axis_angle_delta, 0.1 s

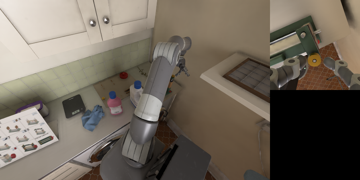R 210 -678 230, -2 -2 -100, -69 -72 3, 33, tips 0 -29 176, 30 124 157, 0 27 178, -30 118 163. Base. Head -49 49. Camera -9 98 861, 43 -49 -76, -75 -66 0

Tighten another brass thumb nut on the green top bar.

position: 0.0 0.1 0.0; rotation: 0.00 0.00 1.00 25.5; gripper: 3.3; thumb: 0.0 0.0 0.0; index: 0.0 -0.1 0.0; middle: 0.0 0.0 0.0; ring: 0.0 0.8 -0.7
head: 0.1 0.0
